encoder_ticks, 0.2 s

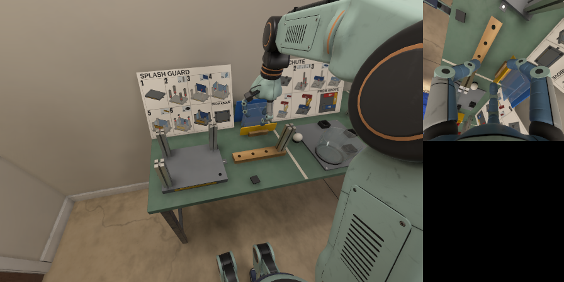R joints 9 9 84 2 76 -9, 468 -66 209, 0 1 -100, 100 0 0, 55, tips 0 -35 147, 31 18 147, -31 18 146. Torso joints 145. Base. Head -12 48. Camera 61 194 574, 65 -14 -74, -21 -98 0
2148,2148,3007,2073,2908,1945,55,0,-35,147,31,18,147,-31,18,146,145,0,0,2048,1912,2594

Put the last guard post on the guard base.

2201,2146,3013,2080,2907,1892,55,0,-35,147,31,18,147,-32,19,147,145,0,0,2048,1914,2594
